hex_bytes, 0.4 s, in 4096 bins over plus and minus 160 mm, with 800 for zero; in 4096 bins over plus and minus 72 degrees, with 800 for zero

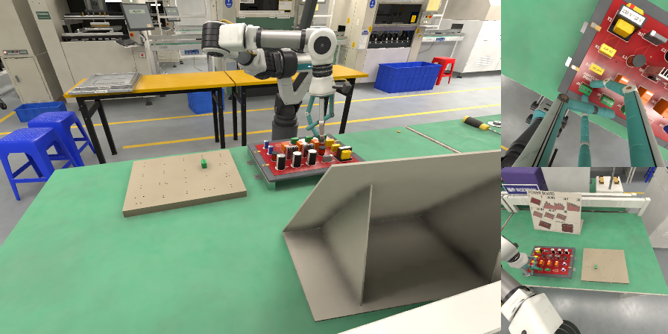R 250 368 801, 15 99 -2, -96 14 -23, 48, tips 0 53 155, 17 9 200, -15 10 200. Base. Camera 398, 0 53 85, 100 0 0

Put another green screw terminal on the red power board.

80A8196C380180C7E2D5E800491A1E85382E80079C8167F7800800800
